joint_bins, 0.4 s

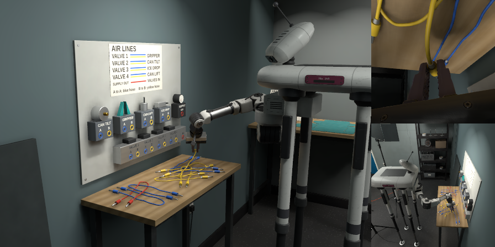R joints 68 104 -98 121 69 -88 113, 711 -156 953, 28 -44 -86, 84 54 -1, 14. Torso joints 661. Base. Camera -270 1587 1491, 50 -84 -19, -86 -51 0

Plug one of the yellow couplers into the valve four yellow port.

164 130 132 151 108 181 46 1 128 128 128 128
